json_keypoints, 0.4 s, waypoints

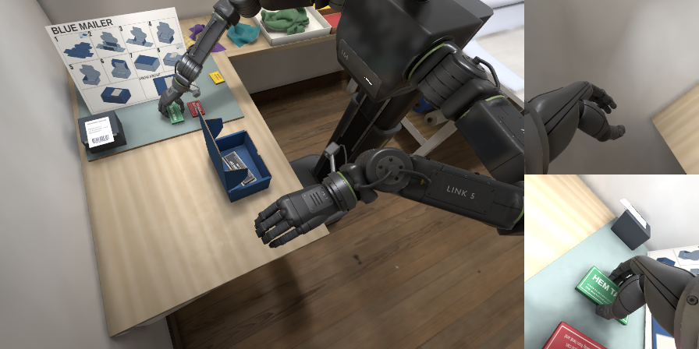R 628 -330 810, 0 0 -100, 100 0 0, 45, tips 13 9 104, 17 66 105, 3 67 105, -11 66 102, -23 63 92. L 566 322 1173, 51 0 -86, -86 0 -51, 31, tips 13 -18 104, 18 -62 105, 3 -61 105, -11 -62 102, -23 -63 92. Base. Camera 673 421 1597, -28 -40 -87, -90 42 9
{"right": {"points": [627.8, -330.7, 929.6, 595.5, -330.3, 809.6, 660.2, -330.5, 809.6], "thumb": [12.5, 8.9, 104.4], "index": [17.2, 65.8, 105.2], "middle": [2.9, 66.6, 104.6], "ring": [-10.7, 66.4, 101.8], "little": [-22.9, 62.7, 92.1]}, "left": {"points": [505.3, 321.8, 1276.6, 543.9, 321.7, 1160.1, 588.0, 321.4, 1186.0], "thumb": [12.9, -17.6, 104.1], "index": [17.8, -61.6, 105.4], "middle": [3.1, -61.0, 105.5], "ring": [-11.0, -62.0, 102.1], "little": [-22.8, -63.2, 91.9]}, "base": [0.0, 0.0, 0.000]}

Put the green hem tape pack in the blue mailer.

{"right": {"points": [592.9, -300.0, 983.9, 568.1, -300.4, 863.8, 618.1, -299.3, 863.9], "thumb": [12.9, 27.7, 101.6], "index": [16.9, 52.6, 103.2], "middle": [3.1, 62.7, 104.0], "ring": [-10.5, 64.2, 102.3], "little": [-22.8, 62.5, 92.1]}, "left": {"points": [504.7, 321.7, 1277.0, 543.1, 321.6, 1160.5, 587.5, 321.3, 1186.5], "thumb": [13.0, -17.3, 104.3], "index": [17.8, -61.4, 105.4], "middle": [3.1, -61.7, 105.3], "ring": [-11.0, -62.1, 102.1], "little": [-22.9, -63.1, 91.9]}, "base": [0.0, 0.1, 0.000]}
